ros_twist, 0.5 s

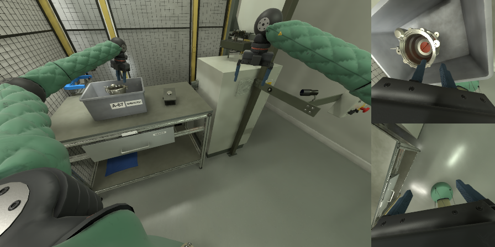R 793 31 339, 0 0 -100, 0 -100 0, 110. L 717 828 237, -11 19 -97, 15 -97 -21, 35. Camera 141 44 559, 69 34 -64, 44 -90 0

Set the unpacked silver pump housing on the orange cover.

right_twist: {linear: {x: 0.000, y: 0.000, z: 0.000}, angular: {x: 0.00, y: 0.00, z: 0.00}}
right_gripper: {position: 0.110}
left_twist: {linear: {x: -0.057, y: -0.092, z: 0.139}, angular: {x: 0.00, y: 0.00, z: 0.00}}
left_gripper: {position: 0.075}
